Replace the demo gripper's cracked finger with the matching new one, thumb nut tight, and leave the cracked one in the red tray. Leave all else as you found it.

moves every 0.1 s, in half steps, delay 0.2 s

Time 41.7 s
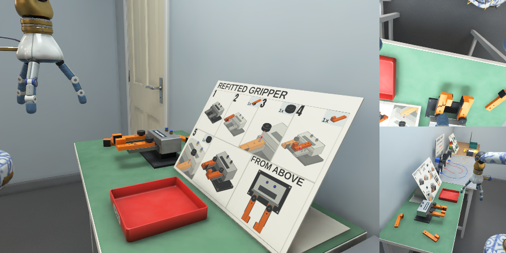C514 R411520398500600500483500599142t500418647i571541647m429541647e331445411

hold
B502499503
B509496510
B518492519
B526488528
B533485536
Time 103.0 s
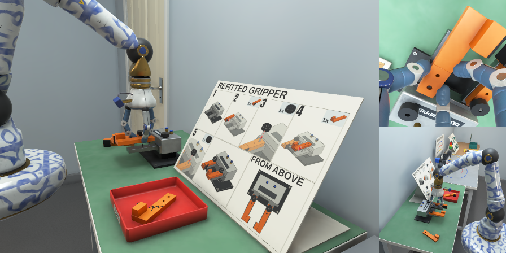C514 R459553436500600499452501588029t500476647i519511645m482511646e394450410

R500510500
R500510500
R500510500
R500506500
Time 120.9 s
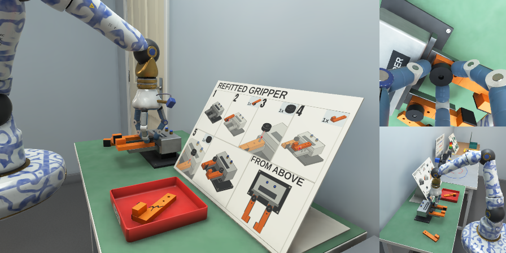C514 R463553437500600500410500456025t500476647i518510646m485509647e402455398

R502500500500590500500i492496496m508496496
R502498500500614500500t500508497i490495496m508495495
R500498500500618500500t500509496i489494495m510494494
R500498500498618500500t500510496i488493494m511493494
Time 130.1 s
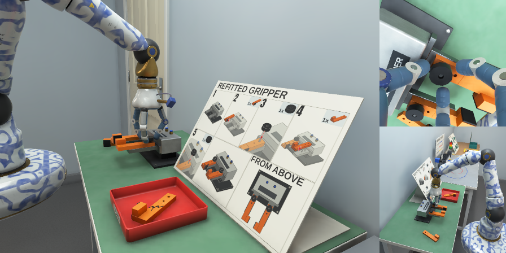C514 R464552437500600500410500456036t500475646i522513646m478513646e402454398

Rt500503500i497498500m504498500
Rt500504500i492495500
Ri497498500m504498500
Rt500504500i496498500m504497500
Rt500499500i497498500m504497500
Rt500501500i499499500m501499500
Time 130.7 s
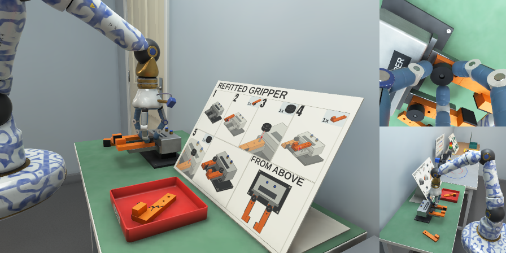C514 R464552437500600500410500456027t500478646i518511646m481511646e402454398

Rt500504498i495497497m504498497
Rt500505498i495497497m504498497
R500500500500522500500t500506498i494496497m505497498
R500500500500568498500t500506498i493496497m505497498
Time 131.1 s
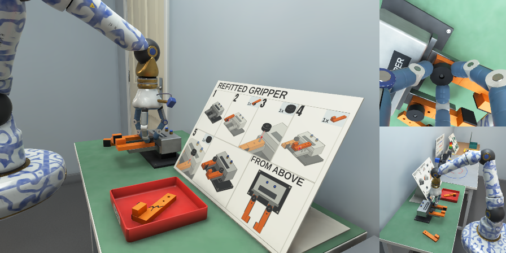C514 R464553437500600500410500456023t500479646i516510646m484509645e402454398

R500500500500604498500t500507498i492495497m506496498
R500500500500616500500t500508497i490495495m507495496
R500500500500620500500t500509496i489494495m509494495
R500500500500618500500t500510496i489493494m510493495
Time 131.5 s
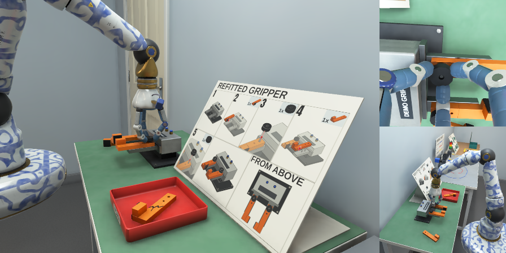C514 R464553438500600500402500522022t500479646i516509646m485509645e400453403

R500500500500618500500t500510496i488493494m511493495
R500500500500618500500i489493494
R500500500500618500500m511493494
R500500500500618500500
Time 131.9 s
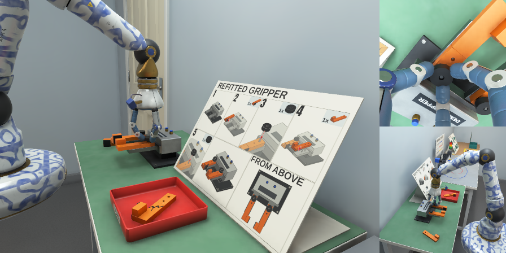C514 R464553438500600500456500590021t500480646i515510646m485509646e398451408

R498500500500618500500e497500510
R498500500500618500500
R498500500500618500500
R498500500500616500500
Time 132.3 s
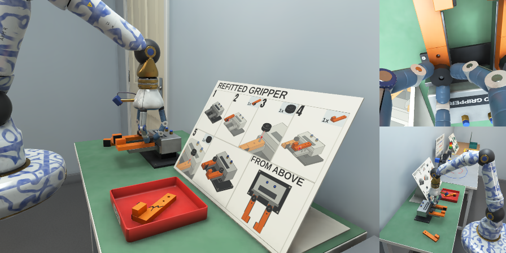C514 R464553438501600500543500590021t500480646i515510646m485509646e398451411

R498500500502616500500
R498500500502618500500
R498500502500618500500
R498500502500618500500i490491495
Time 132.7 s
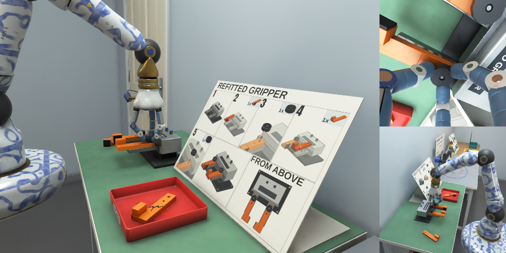C514 R465553437500600500597500523021t500481646i515510646m485510646e397451415

R498500502500618500500
R498500502500618500500
R498500502500618500500
R498500502500618500500
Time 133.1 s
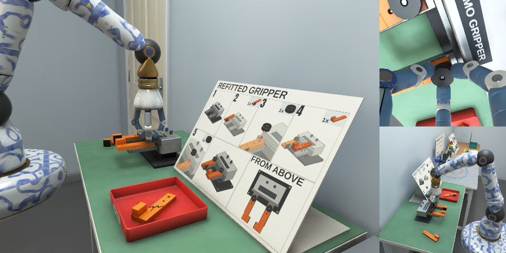C514 R464553437500600500579500439021t500481646i515510646m485510645e396451418

R498500504500618500500
R500500504500616500500i488491493m510491494
R500500502500616500500
R500500502498618498500
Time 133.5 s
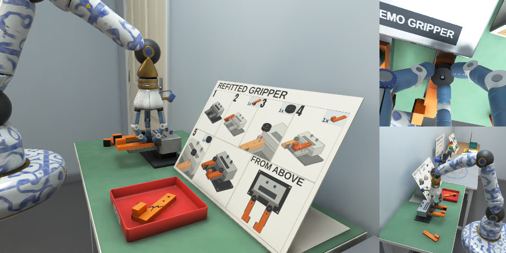C514 R464553437500600501501501400021t500481646i516510646m485510645e395451421

R500500504498618498500e497498508
R500500504500618500500
R500500502500602500500
R500500502500572500500
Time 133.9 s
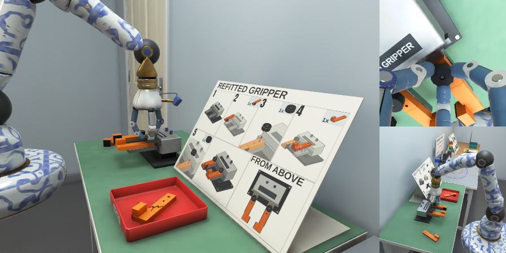C514 R464553437500600500423500436021t500481646i516510646m485510645e395450423

R500500502500550500500e496502516
R500502502500542500500e493506545
R500502502500540500500t500507497i492495496m506494497e489512575
R500500500500540500500t500508497i491494496m507493496e487520589
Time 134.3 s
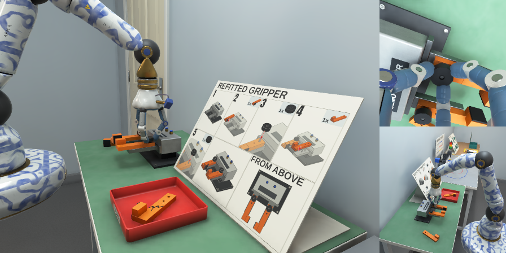C514 R464553438500600501403500477021t500480646i516509646m486509645e393451429

R500498500498528500500t500510496i489494495m508493495e490518565
R500498500498512500500m509492495
R500500500
Rt500508497i492495496m506494497
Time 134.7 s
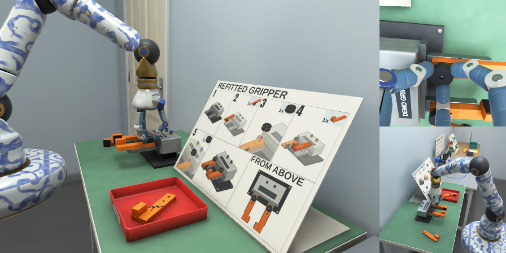C514 R464553438500600500400500497021t500480646i516510646m485509645e391454441

Rt500507497i493495497m505495497
R500494500t500503499i497498499m502498499
R500490500500498500500t500499500i500500499m500500499
R500486500500464500500i501500500m499500500
R498484500500416500500t500499500i501501500m499501500
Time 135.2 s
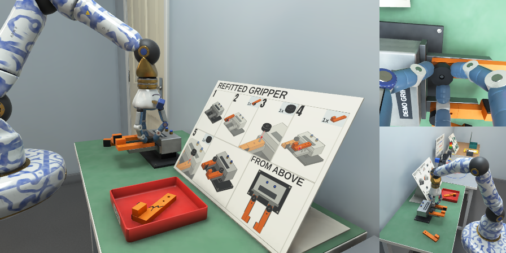C514 R464553438500600500400500497023t500479647i516510647m485509646e391454441

R498488498500390500500t500498500i502501500m498501500
R500492498500384500500t500496500i504502500m495503500
R502496498500382502500t500496500i505502500m495503501
R502498498500382502500m495502501
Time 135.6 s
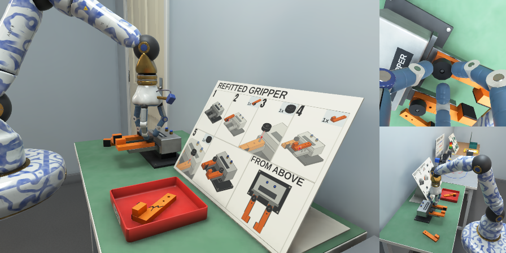C514 R464550438500600500421500438027t500477647i518511646m483510645e390451435

R502500500502382500500
R500500500502382500500m498501500
R500500500500382500500
R502500500500382500500i501500500
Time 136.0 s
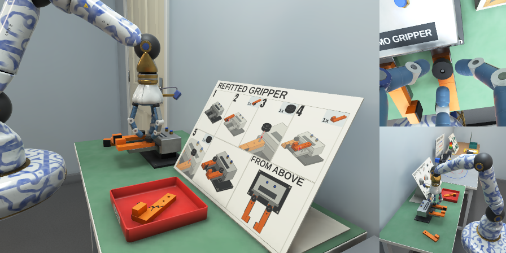C514 R464549437500600500499500400035t500474647i522513647m478512646e392451431

R502498500500382500500
R502498500500384500500
R502500502500384502500
R502500502500382502500
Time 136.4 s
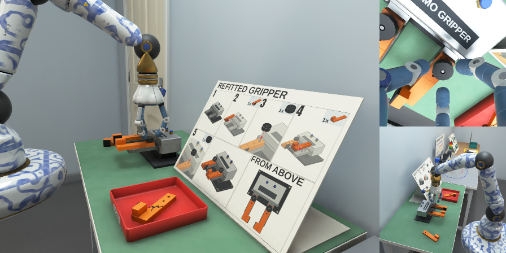C514 R464549437501600500577500437037t500474647i523513647m477513646e392450427

R500500500500382500500
R498500500500382500500
R498500502500382502500
R500500502500384502500
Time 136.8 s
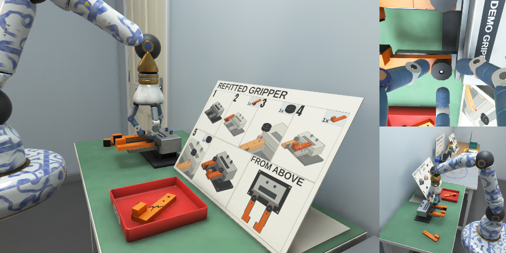C514 R464549438501600500598499521037t500474647i523513647m477513646e393450424

R500500500500384500500
R498500500500382500500
R498498500500382502500
R498498500500382502500
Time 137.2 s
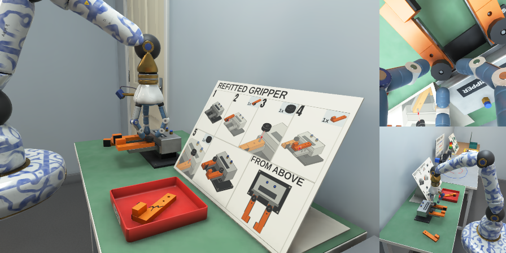C514 R464549438500600500546500589037t500474647i523513647m477513646e393450422

R498500500500382500500
R498500500502382500500
R500500500500382500500
R500500498500382500500
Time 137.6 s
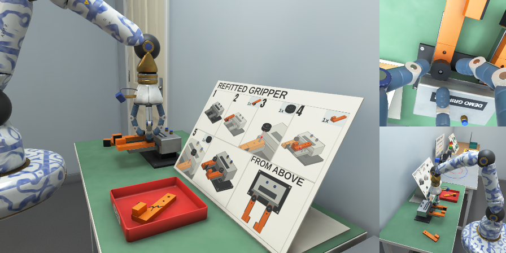C514 R464549438500600500459500591037t500474647i523513647m477513646e394450419

R498498498500384500500e498500496
R498498498500384500500
R498500500500406500500
R500504498500438500500
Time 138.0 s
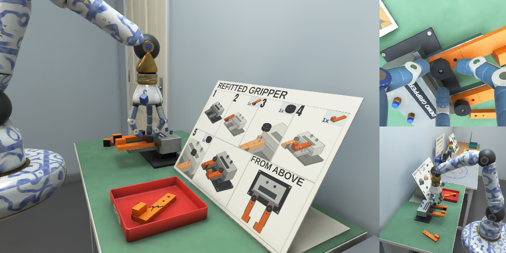C514 R464549438500600500403500525037t500474647i523513647m477513646e394450417

R500506498500456500500e509502477
R500506500500462500500e518508446
R500504498500462500500e525514424
R500502498502462500500e528520419
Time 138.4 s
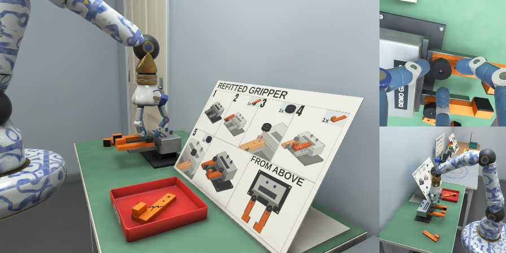C514 R463550438500600500402500478037t500474647i523513647m477513646e396450411

R500504502502472500500e524520436
R502512502
R500514502e512508485
hold
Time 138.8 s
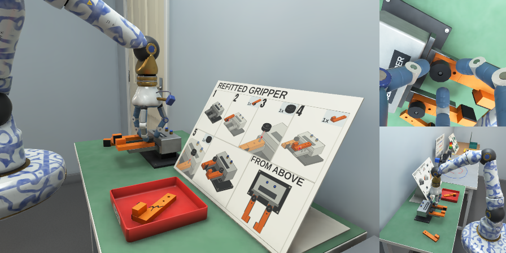C514 R464551437500600500410500456037t500474647i523513647m477513646e401454399

hold
Rt500498500
Rt500499501i499500500
Rt500504500i495498500m504497500
Rt500505500m508495500
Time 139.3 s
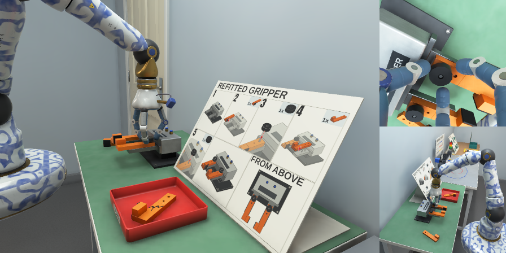C514 R463553437500600500410500456036t500475646i523513647m477513646e402454398

Rt500505500i496497500m505497500
Rt500499500i496497500m504498500
Ri496497500m503498500
Rt500505498i496498498m504498498
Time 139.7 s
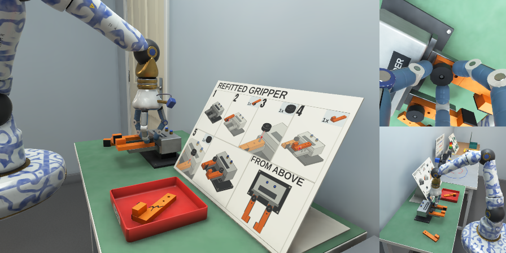C514 R464553437500600500410500456026t500477647i518510647m483509646e402454398

Rt500513496i489494494m512493494
Rt500516493i484491490m516491490
R500500500500530500500t500515494m515491491
R500500500500578500500i483491491m515491491
R500498500500610500500t500516493i482489489m518490490
R500498500500618500500t500518491i480488487m520489487
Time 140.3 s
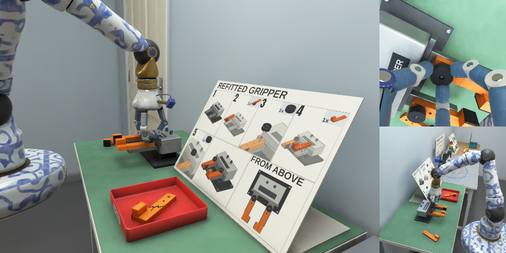C514 R464553437500600500404500472021t500479646i516509646m485508645e401454400

R500498500500618500500t500519490i479487486m521489486
R500498500500618500500t500519491
R498498500500618500500
R498498500500618502500
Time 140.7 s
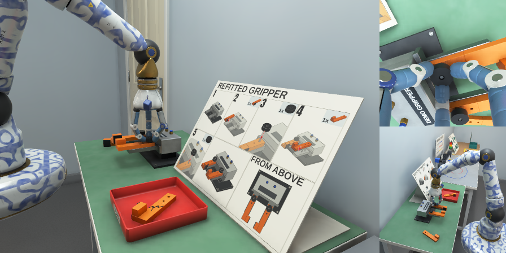C514 R464553438500600501418500557021t500480646i516509646m485508645e399452406

R498498500500618502500
R498498500500618500500
R498498500500618500500
R498498500500618500500
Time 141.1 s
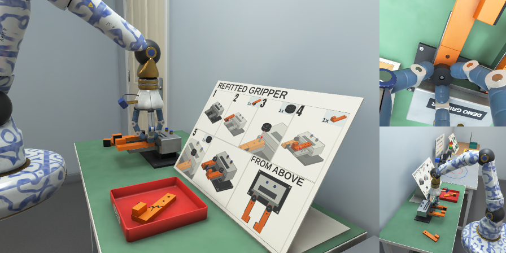C514 R464553438500600500493500600021t500480646i515510645m485508645e398451410

R496498502500618500500
R496498502500618500500
R498498502500618502500
R498498502500618500500i480485487m523489486e499500508
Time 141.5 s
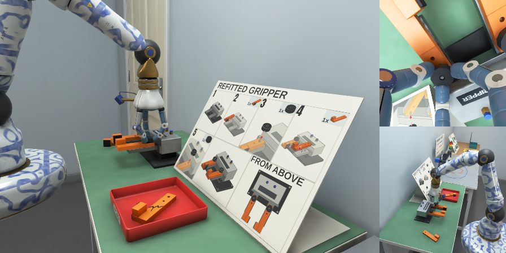C514 R465553437501600500573499568021t500480646i515510645m485508645e397451414

R498498502500618500500
R498498502500618500500
R498498504500618500500
R500498504500618498500
